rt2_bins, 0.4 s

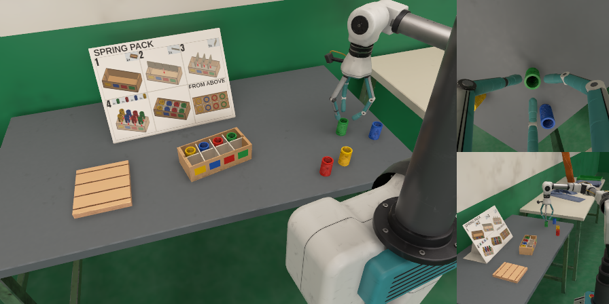R 549 -406 76, 0 0 -100, 7 -100 0, 42, tips 0 -27 200, 24 14 200, -24 14 199. Base. Camera -116 255 713, 69 -27 -67, -39 -92 -3

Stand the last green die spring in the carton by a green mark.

0 128 128 116 128 128 128 193 128 128 128 128 128 128 128 128 128 128 128 128
